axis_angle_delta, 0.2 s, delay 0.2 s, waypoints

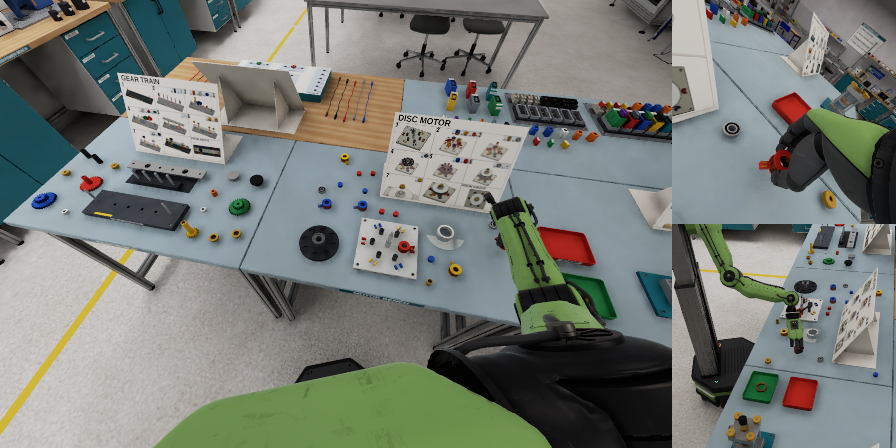R 422 -618 59, -2 -4 -100, -5 -100 4, 26, tips 15 25 124, 24 65 125, 6 66 126, -10 42 57. Base. Head -10 56. Camera 120 -13 766, 55 -10 -83, -18 -98 0

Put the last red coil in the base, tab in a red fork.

position: -1.2 1.6 2.8; rotation: -0.56 0.16 -0.81 2.6; gripper: 1.1; thumb: 0.2 2.2 -0.7; index: -0.2 -1.2 -0.4; middle: 0.0 -1.2 -0.5; ring: 0.0 0.0 0.0
base: 0.0 0.0 0.0
